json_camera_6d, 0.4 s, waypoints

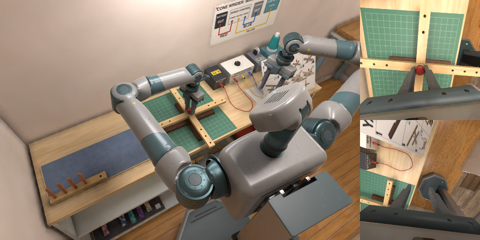R 428 -143 1191, -14 67 73, 64 62 -45, 60. L 53 -52 1297, -3 60 80, 66 61 -44, 31. Base. Camera 1101, 3 -60 -80
{"right": {"position": [0.428, -0.143, 1.191], "rotation": [0.755, -0.409, 0.512, 0.641, 0.624, -0.447], "gripper": 0.060}, "left": {"position": [0.053, -0.052, 1.297], "rotation": [0.752, -0.513, 0.415, 0.659, 0.609, -0.441], "gripper": 0.031}, "base": [0.000, 0.000, 0.000]}

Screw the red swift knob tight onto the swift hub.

{"right": {"position": [0.428, -0.144, 1.191], "rotation": [0.755, -0.409, 0.512, 0.641, 0.624, -0.447], "gripper": 0.060}, "left": {"position": [0.053, -0.050, 1.299], "rotation": [0.798, -0.466, 0.382, 0.602, 0.645, -0.471], "gripper": 0.029}, "base": [0.000, 0.000, 0.000]}
